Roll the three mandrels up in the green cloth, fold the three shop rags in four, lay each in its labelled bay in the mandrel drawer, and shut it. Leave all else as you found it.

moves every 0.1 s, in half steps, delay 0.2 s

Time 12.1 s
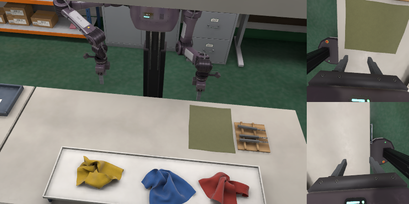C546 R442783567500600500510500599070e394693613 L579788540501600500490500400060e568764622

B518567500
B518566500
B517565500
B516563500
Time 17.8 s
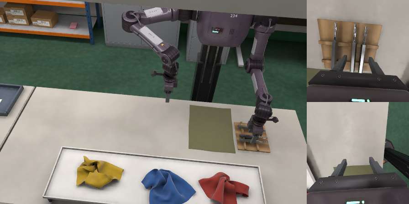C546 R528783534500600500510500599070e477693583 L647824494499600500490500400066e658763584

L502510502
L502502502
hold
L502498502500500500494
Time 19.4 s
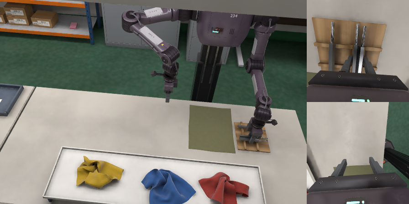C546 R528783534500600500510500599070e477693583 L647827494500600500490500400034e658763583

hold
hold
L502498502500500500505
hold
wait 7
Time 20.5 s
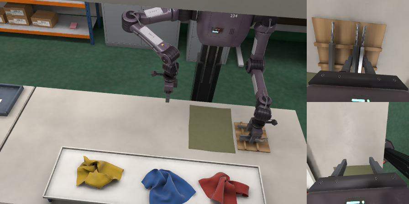C546 R528783534500600500510500599070e477693583 L647827494500600500490500400034e658763583

hold
hold
hold
hold
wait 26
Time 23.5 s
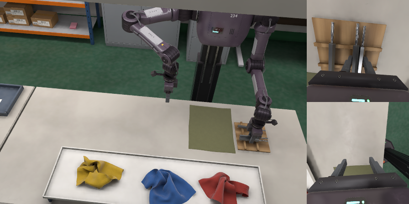C546 R528783534500600500510500599070e477693583 L647827494500600500490500400034e658763583

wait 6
L500500502500500500490
hold
hold
hold
hold
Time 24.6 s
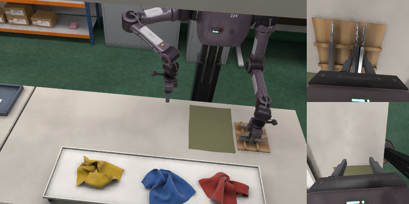C546 R528783534500600500510500599070e477693582 L647827494500600500490500400034e658763583

hold
hold
hold
hold
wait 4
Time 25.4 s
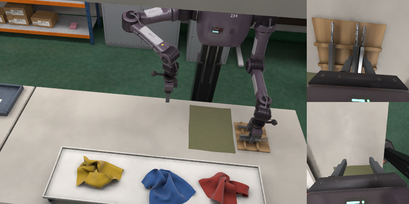C546 R528783534500600500510500599070e477693582 L647827494500600500490500400034e658763583

hold
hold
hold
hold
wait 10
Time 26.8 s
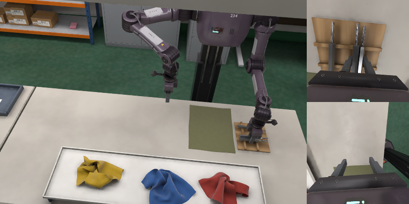C546 R528783534500600500510500599070e477693582 L647827494500600500490500400034e658763583

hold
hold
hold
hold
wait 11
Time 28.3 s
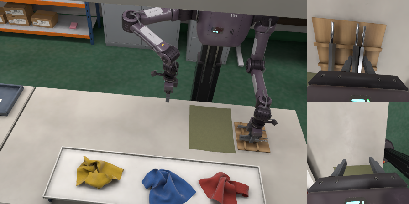C546 R528783534500600500510500599070e477693582 L647827494500600500490500400034e658763583

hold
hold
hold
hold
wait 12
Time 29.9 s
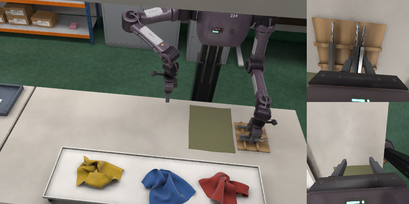C546 R528783534500600500510500599070e477693582 L647827494500600500490500400034e658763583

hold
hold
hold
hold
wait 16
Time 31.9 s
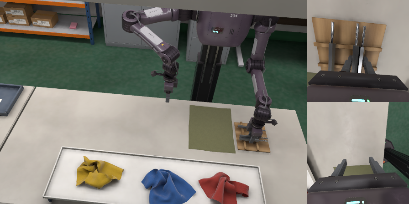C546 R528783534500600500510500599070e477693582 L647827494500600500490500400034e658763583

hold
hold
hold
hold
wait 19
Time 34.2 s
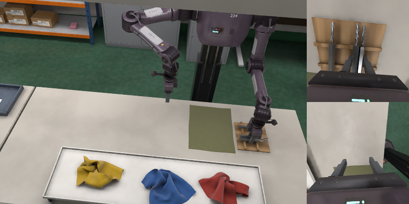C546 R528783534500600500510500599070e477693582 L647827494500600500490500400034e658763583

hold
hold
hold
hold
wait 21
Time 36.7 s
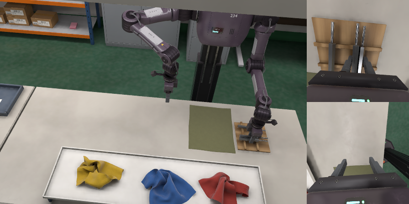C546 R528783534500600500510500599070e477693582 L647827494500600500490500400034e658763583

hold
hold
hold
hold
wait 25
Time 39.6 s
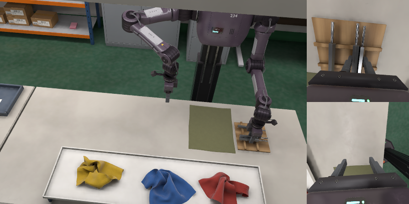C546 R528783534500600500510500599070e477693582 L647827494500600500490500400034e658763583

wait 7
Le507498489
hold
Le508496483
Le512494479
L504496502
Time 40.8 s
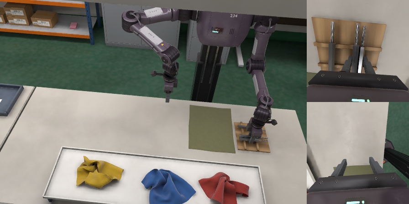C546 R528783534500600500510500599070e477693582 L647827494500600500490500400034e660763582

L504490502
L502482500
L500478502498500500467
L490476503
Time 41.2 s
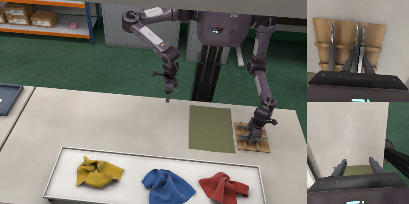C546 R528783534500600500510500599070e477693582 L648826494500600501490501400032e660763581

L480480504
L464486506
L448494507
L440496508
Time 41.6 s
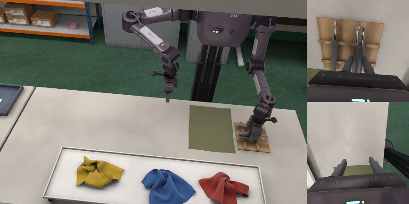C546 R528783534500600500510500599070e477693583 L644822495500600500490500400032e658763582

L439496508
L439496508500498502500
L440498508
L440496508
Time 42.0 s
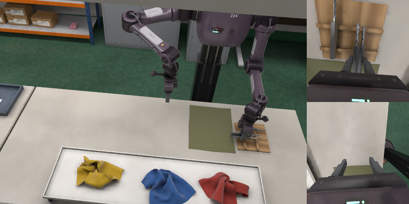C546 R528783534500600500510500599070e477693583 L631822496500600500491500400032e655762581

L440496508
L440496508
L440498508
L440496508500498500500
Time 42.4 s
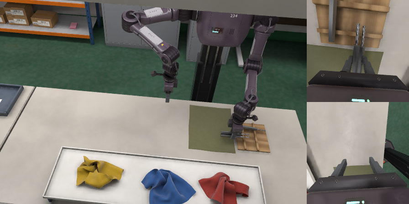C546 R528783534500600500510500599070e477693583 L617822498500600500491500400032e652762579

L440498508
L441498510
L441496512
L443496512
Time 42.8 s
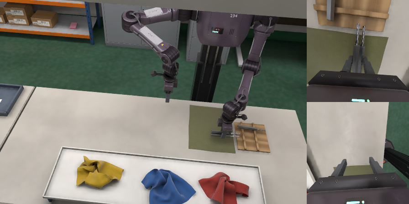C546 R528783534500600500510500599070e477693582 L603823499500600500492500400032e648760575

L446500507
L462510506
L480516506
L495518507
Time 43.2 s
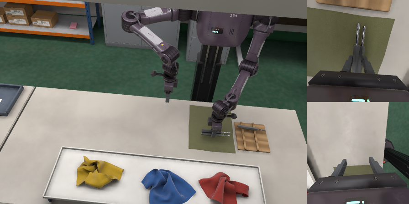C546 R528783534500600500510500599070e477693582 L590824501500600500492500400032e644758572

L500512504
L502506502
hold
hold
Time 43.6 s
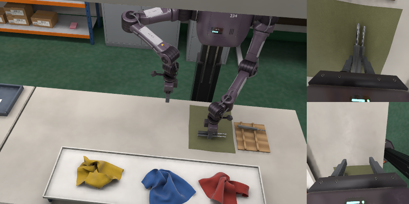C546 R528783534500600500510500600070e477693582 L589828501500600500492500400032e644758571

hold
hold
hold
hold
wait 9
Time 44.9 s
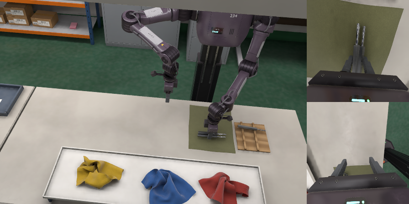C546 R528783534500600500510500599070e477693582 L589828501500600500492500400032e644758571

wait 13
L502498502
L502502502
L504506502
L504506502
L502506502
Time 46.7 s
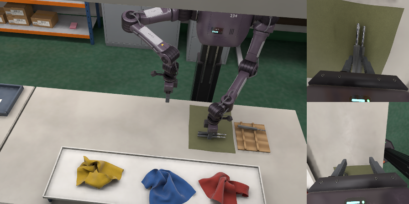C546 R528783534500600500510500599070e477693582 L589829501500600500492500400032e644758571

L500504502
hold
hold
hold
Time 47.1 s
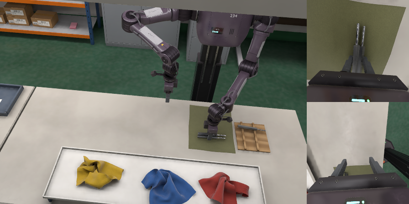C546 R528783534500600500510500599070e477693582 L589830501500600500492500400032e644757570

L502502504500498500514
hold
L504502504500500500505
hold
L502498502500500500494
